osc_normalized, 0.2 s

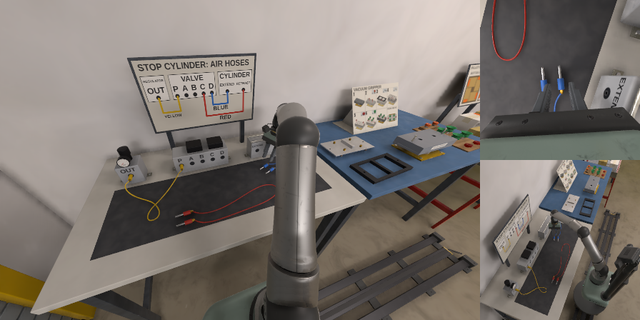R 563 -206 911, -13 32 -94, 93 37 0, 32. Base. Head -18 39. Camera 14 123 1398, 74 -25 -63, -32 -95 0

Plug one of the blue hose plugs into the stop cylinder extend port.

[0.003, 0.010, -0.120, 0.000, 0.001, 0.014, 0.43, 0.000, 0.000, 0.000, 0.000, 0.000]
